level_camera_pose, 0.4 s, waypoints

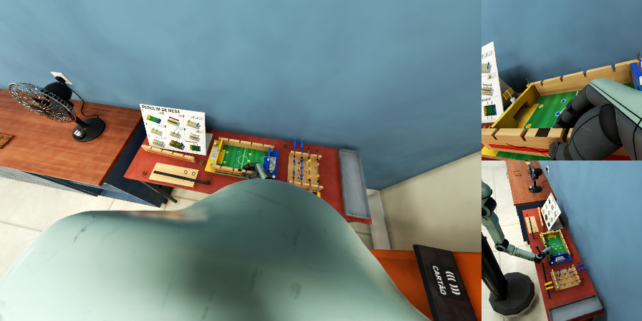R 22 915 407, -82 54 16, 19 0 98, 11, tips 19 38 148, 27 68 150, 5 69 149, -17 69 145. Base. Head 20 62. Camera 985, 0 88 47, 100 0 0
R505729352418554516519500598011t500500500i500500500m500500500r500500500 B500500500 E500500

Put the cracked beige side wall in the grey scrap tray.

R505727352418555515518500598000t502518494i499487495m500496498r500498499 E499500
